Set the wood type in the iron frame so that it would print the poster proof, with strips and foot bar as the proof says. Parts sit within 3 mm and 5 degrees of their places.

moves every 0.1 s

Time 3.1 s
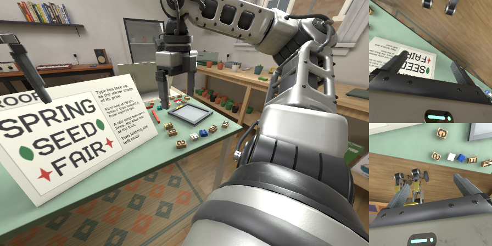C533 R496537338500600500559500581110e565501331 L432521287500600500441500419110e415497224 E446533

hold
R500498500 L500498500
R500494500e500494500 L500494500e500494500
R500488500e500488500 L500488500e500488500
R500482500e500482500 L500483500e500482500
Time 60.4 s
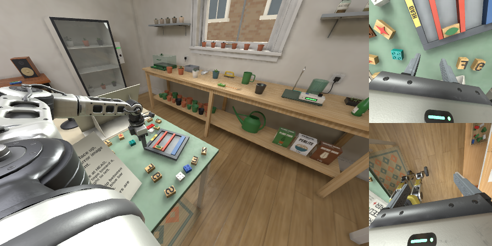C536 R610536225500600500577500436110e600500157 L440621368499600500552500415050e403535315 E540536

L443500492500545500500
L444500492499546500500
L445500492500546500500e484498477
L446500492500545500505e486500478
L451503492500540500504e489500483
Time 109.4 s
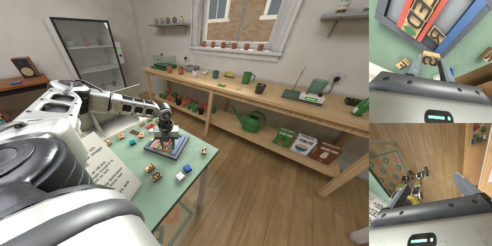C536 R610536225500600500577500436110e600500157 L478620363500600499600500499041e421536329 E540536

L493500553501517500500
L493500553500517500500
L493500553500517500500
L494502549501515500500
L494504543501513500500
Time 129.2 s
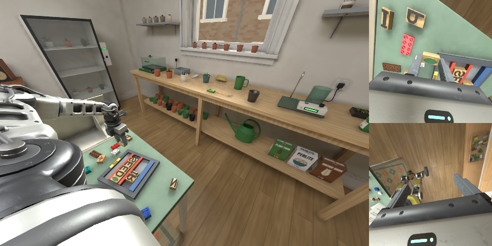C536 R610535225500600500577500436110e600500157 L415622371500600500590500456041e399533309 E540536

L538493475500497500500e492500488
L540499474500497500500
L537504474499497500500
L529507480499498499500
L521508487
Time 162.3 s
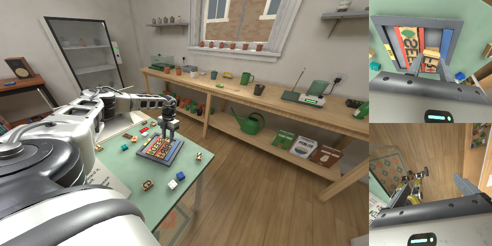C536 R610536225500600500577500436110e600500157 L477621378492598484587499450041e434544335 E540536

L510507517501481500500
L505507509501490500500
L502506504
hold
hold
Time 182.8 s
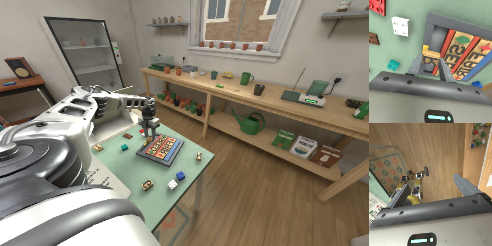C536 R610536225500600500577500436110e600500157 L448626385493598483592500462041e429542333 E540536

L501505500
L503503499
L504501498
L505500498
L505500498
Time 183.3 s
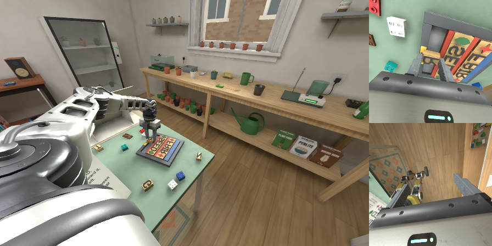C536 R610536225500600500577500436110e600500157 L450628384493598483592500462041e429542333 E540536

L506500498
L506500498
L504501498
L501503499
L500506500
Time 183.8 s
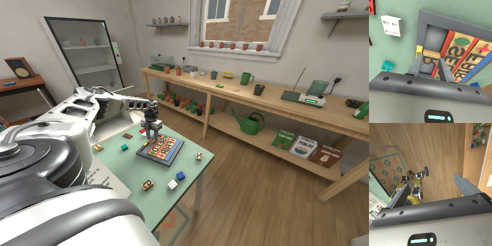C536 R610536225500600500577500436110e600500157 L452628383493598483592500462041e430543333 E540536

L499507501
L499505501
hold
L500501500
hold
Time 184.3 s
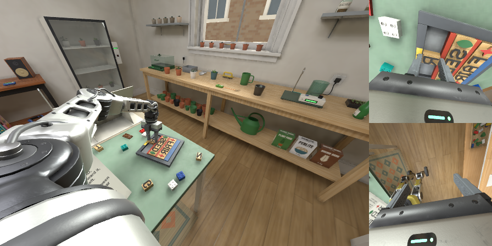C536 R610536225500600500577500436110e600500157 L451631384493598483592500462041e431544334 E540536

hold
hold
L500500500500500500514
L500500500500500500504
L502498499
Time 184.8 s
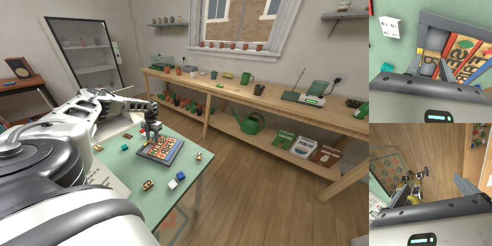C536 R610536225500600500577500436110e600500157 L451631384493598483592500462045e431544334 E540536

L501494499
L498489500
L495485500501501500500
L489482500502503499500
L481482501503504498500
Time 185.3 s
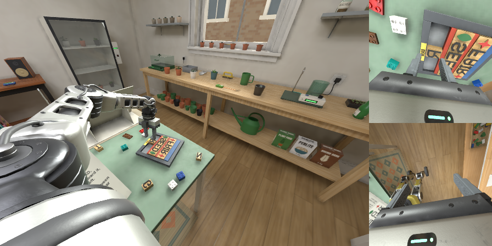C536 R610536225500600500577500436110e600500157 L448623384494599486591500459045e426541332 E540536

L472486502505506498503
L464493502507508497500
L462497502507509496505
L464499502506509496500
L473499502505507497500
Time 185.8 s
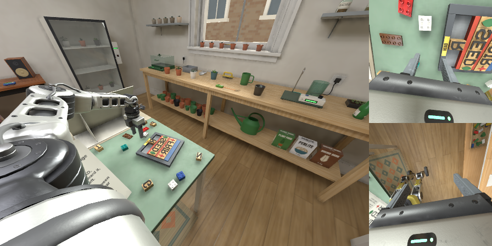C536 R610536225500600500577500436110e600500157 L432620385498600497585500447052e412537323 E540536

L482500501503504498500
L490500501502502499500
hold
L499500500500500500505
hold
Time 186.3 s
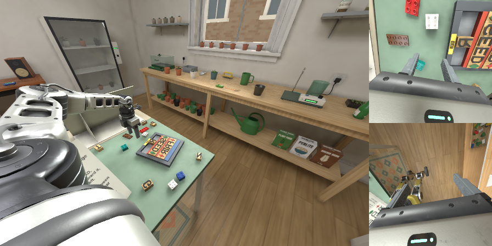C536 R610536225500600500577500436110e600500157 L426620385500600500583500444057e409537321 E540536

L500501500500500500497
hold
L500500500
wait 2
B504500500
B513500500
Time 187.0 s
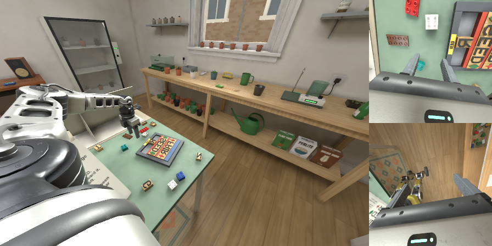C536 R610536225500600500577500436110e600500157 L426620385500600500583500444054e409537321 E540536

B525500500
B538500500
B549500500
B557500500
B562500500
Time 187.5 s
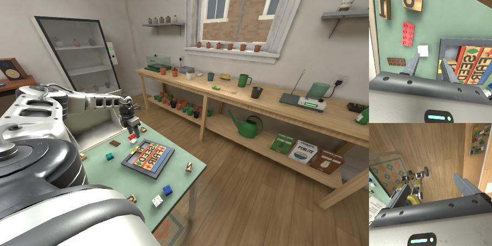C536 R610536225500600500577500436110e598500154 L426620385500600500583500444054e407537318 E540536

B564500500
B563500500
B558500500
B551500500
B542500500
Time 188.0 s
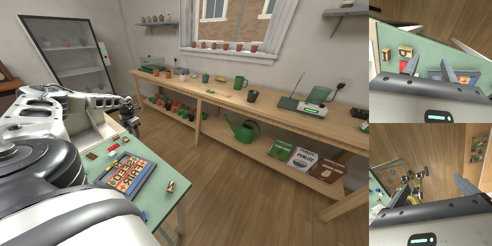C536 R610536225500600500577500436110e598500155 L426620385500600500583500444054e408537319 E540536

B531500500
B518500500
hold
hold
hold
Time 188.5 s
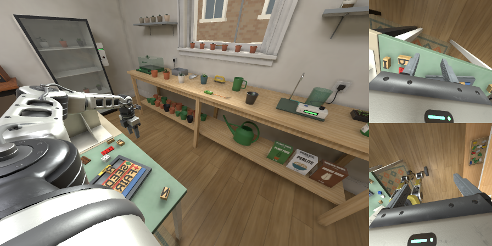C536 R610536225500600500577500436110e600500157 L426620385500600500583500444054e410537321 E540536

hold
hold
hold
hold
L495500500
L489500500
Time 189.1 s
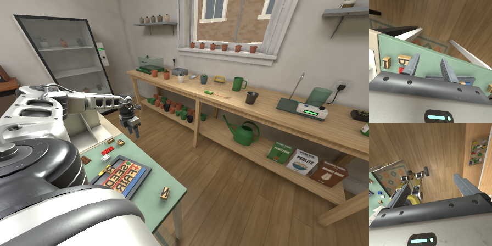C536 R610536225500600500577500436110e600500157 L426620385500600500583500444054e409537321 E540536

L478500499
L469500499
L462501499
L460503500
L465507500
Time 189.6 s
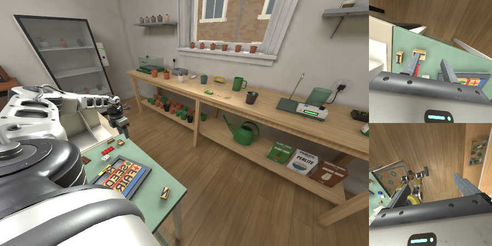C536 R610536225500600500577500436110e600500157 L409621385500600500583500444054e407537319 E540536

L474511500
L485513500
L493512500
L498510500
L500507500
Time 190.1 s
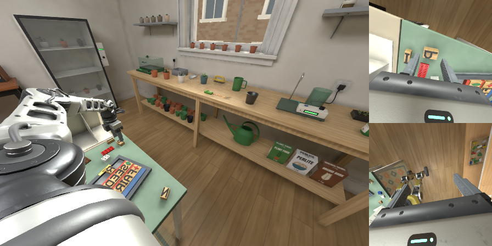C536 R610536225500600500577500436110e600500157 L401627384500600500583500444054e409539321 E540536

hold
hold
hold
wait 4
L499500499
hold
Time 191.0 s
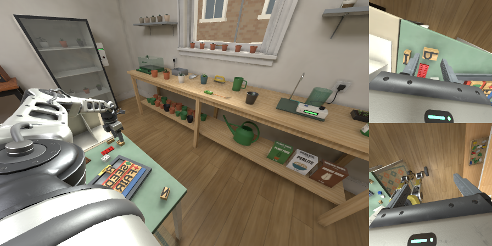C536 R610536225500600500577500436110e600500157 L401628384500600500583500444054e410539321 E540536

hold
hold
L500506501500498500497
L499512501500497500500
L499513500
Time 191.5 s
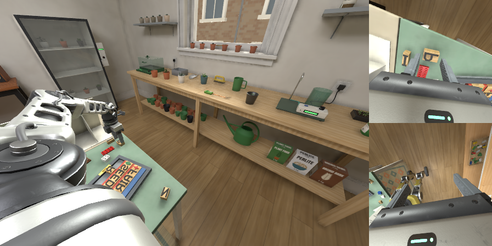C536 R610536225500600500577500436110e600500157 L401631384500600500584500446051e411540322 E540536

L499511500
L500509500
L500507500
hold
hold
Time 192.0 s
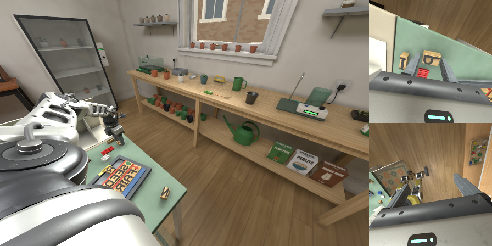C536 R610536225500600500577500436110e600500157 L401634384500600500584500446051e413543323 E540536

hold
L500500500500500500460
L500500500500500500460
L500500500500500500460
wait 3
L500495500
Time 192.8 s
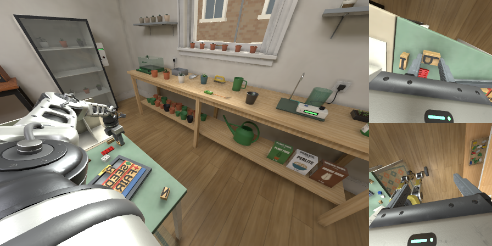C536 R610536225500600500577500436110e600500157 L401634384500600500584500446041e413543323 E540536

L500490500
L500482498
L502477495500499500500
L504475487500498500500
L507478478500497500500
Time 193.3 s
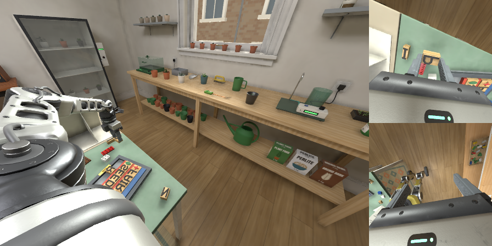C536 R610536225500600500577500436110e600500157 L402624380499600500585501448041e406537317 E540536

L510485466500496500500
L514493457499495499500e473487465
L517497451499494499500e476489463
L518500448499494499500e480489464
L516502450499494500500e485489469
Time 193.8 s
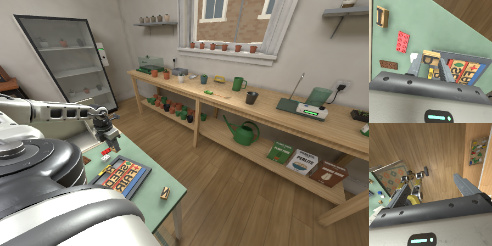C536 R610536225500600500577500436110e600500157 L410620357500600501590501456041e393530299 E540536

L514504456499494500500
L511507467499496499500
L508509477500497499500
L504508488
L501506496
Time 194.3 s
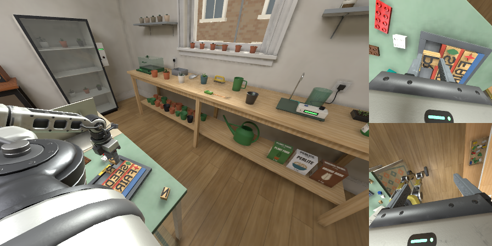C536 R610536225500600500577500436110e600500157 L414624344500600501593500462041e389526291 E540536

L500504499499500500500
hold
hold
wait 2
L500505500
L500510500499501501500
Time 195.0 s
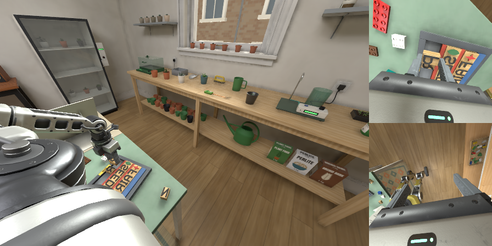C536 R610536225500600500577500436110e600500157 L414625344500600500593500462041e390526292 E540536

L500509500
L500505500500500500500
L500503498
L500501496
L500500495
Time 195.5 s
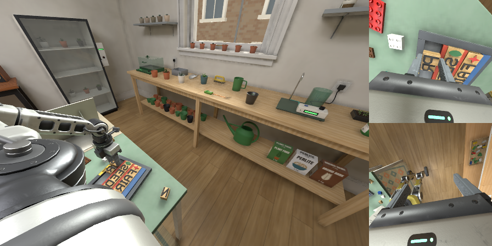C536 R610536225500600500577500436110e600500157 L414628343500600499592500461041e390527293 E540536

L500500496
L500502498
L500504499
L500505500
L499506501
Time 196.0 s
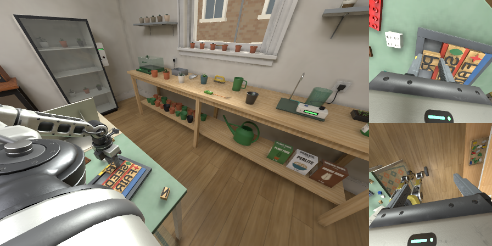C536 R610536225500600500577500436110e600500157 L414630342500600499592500462041e391527294 E540536

L499505501
hold
hold
hold
L500500500500500500514
L500500500500500500504
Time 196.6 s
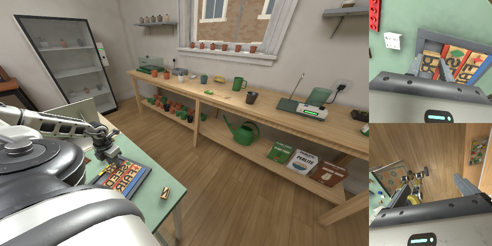C536 R610536225500600500577500436110e600500157 L414631342500600499592500462041e391527294 E540536

L500497500
L501493499
L499487501500502500500
L497482504499505501500e496499490
L493480511498512501500
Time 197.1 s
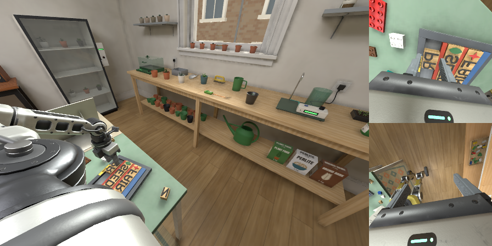C536 R610536225500600500577500436110e600500157 L413626342499600499591500458045e390526292 E540536

L488482519497522501500
L482488526497531502505
L477495533496539504500
L474499538496544505500
L473501540497546506500
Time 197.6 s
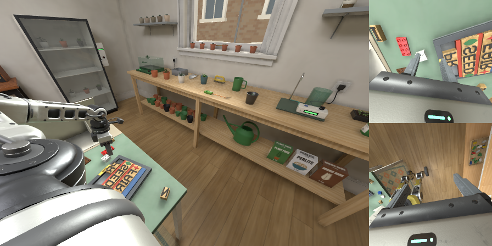C536 R610536225500600500577500436110e600500157 L403620357492600495552500415050e393529300 E540536

L473501540498546506500
L473500541499546507500
L474500541501546507505
L474500540502545506500
L477502537502541506500
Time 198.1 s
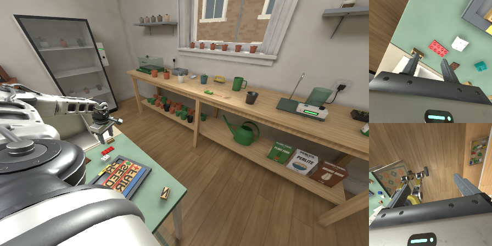C536 R610536225500600500577500436110e600500157 L389620378481598506472500404055e400533311 E540536

L482507531502533505500
L487511522502523503500
L492513512502514502500
L496512506501507501500
L499509502501502501503
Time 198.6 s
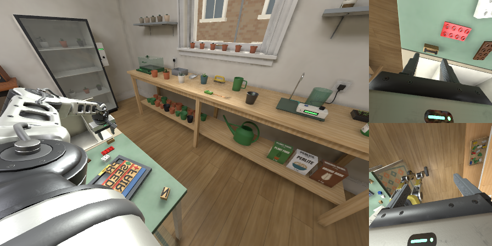C536 R610536225500600500577500436110e600500157 L383626388480597516438500422055e406538318 E540536

L500506501
L500503500500500500497
hold
hold
L500499500
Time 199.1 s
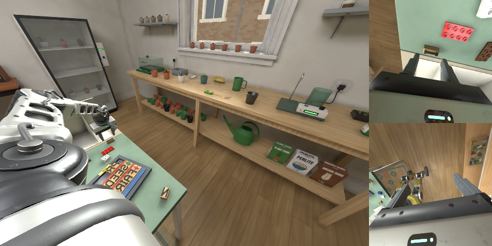C536 R610536225500600500577500436110e600500157 L383627389480597516438500422054e407539318 E540536

hold
hold
hold
L500506500500500500497
L500512500
L501513501
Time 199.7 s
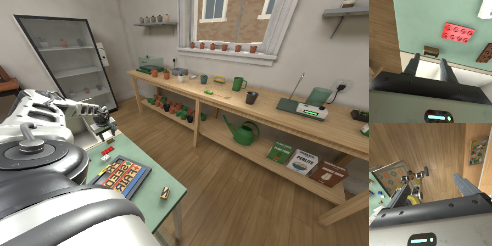C536 R610536225500600500577500436110e600500157 L383629389480597516438500422051e408540319 E540536

L500511500
L500509500
L500506500
L500503500
hold
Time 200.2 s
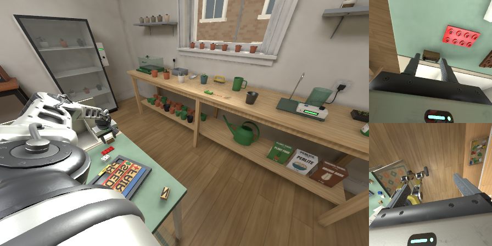C536 R610536225500600500577500436110e600500157 L383634389480597516438500422051e410542321 E540536

hold
L500500500500500500460
L500500500500500500460
L500500500500500500460
L500500500500500500490
L500500500500500500490
L500500500500500500490
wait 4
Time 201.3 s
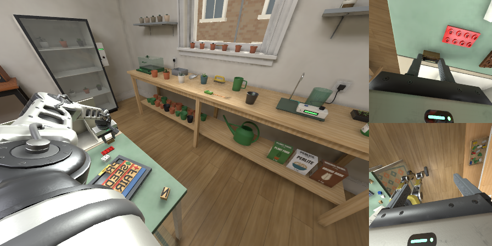C536 R610536225500600500577500436110e600500157 L383634389480597516438500422041e410542321 E540536

L500497500
L500493500
L500488500
L500483499500499500500
L501479497500497500500
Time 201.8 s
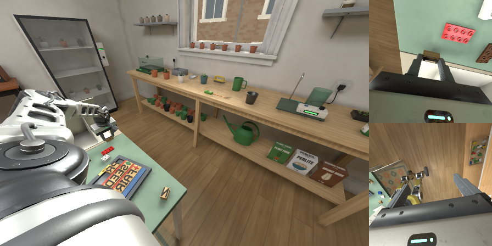C536 R610536225500600500577500436110e600500157 L383628388479597516438500421041e408539319 E540536

L502478494500494500500
L505482485500487500500
L509486476500479500500
L513492465500470500500
L516496457500463500500
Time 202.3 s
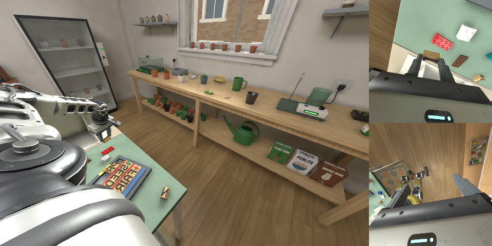C536 R610536225500600500577500436110e600500157 L387620379475596509465500406041e400532310 E540536

L518499452500459499500
L518500450500457499500
L519500450499456500500e490493483
L520500451499455500500
L521501451500455499500
